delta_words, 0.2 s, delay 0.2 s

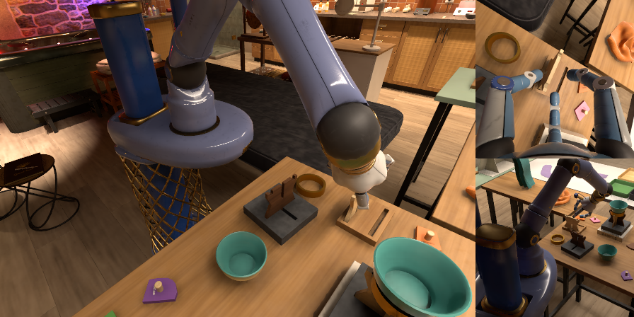R 244 357 393, 45 77 46, 71 0 -70, 44, tips 0 -31 146, 26 15 147, -26 15 147. Base. Camera 488, -3 59 81, 100 5 0

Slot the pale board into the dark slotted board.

R right 1 down 34 near 1 tipaway 0t500500500i500500500m500500499
